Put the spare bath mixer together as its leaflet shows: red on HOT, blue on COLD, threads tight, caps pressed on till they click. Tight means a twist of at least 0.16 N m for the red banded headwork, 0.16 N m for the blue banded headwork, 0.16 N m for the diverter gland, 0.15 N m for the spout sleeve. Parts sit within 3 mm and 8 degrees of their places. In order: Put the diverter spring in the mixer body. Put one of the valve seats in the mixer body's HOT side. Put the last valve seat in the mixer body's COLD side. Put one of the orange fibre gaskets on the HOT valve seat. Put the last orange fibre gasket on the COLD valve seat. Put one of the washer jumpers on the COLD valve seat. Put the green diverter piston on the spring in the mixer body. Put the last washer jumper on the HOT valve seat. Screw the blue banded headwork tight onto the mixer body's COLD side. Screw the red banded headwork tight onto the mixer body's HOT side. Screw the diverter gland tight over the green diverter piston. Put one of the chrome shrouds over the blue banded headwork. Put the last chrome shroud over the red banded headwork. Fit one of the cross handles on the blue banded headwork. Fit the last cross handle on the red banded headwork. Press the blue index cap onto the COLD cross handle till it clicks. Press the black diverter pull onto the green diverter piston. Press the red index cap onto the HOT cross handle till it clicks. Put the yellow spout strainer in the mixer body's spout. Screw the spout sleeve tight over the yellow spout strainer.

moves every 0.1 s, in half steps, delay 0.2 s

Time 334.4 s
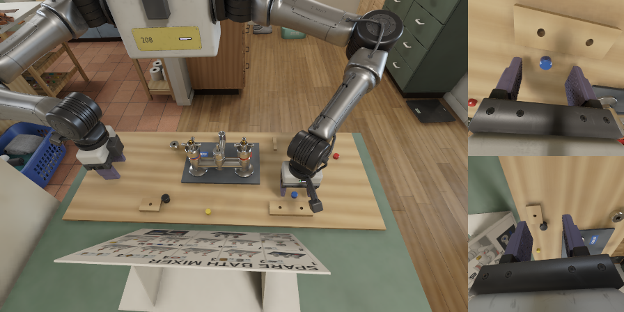C551 R416621340500600501497499600045e338576370 L536649335499600498400499507064e580572397

hold
L500506500500500500495
L500512500
L500516500
L503518499
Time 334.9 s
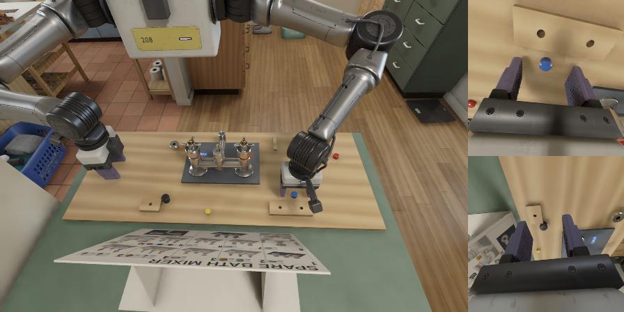C551 R416621340500600501497499600045e338576370 L536650334499600498400499507064e580572396

L503516499500500500495
L501512498
L500506500500500500495
hold
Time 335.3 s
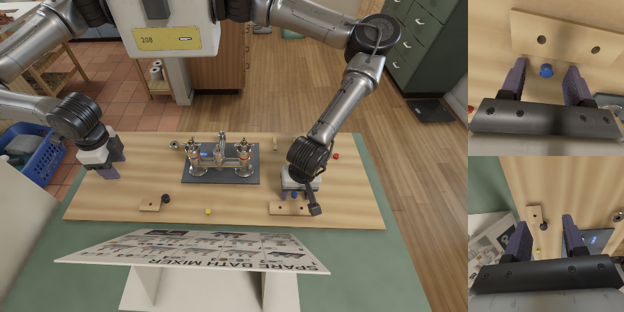C551 R416621340500600501497499600045e338576370 L537654334499600498400499507054e579573396

L500500500500500500495
hold
L500498500500500500495
hold
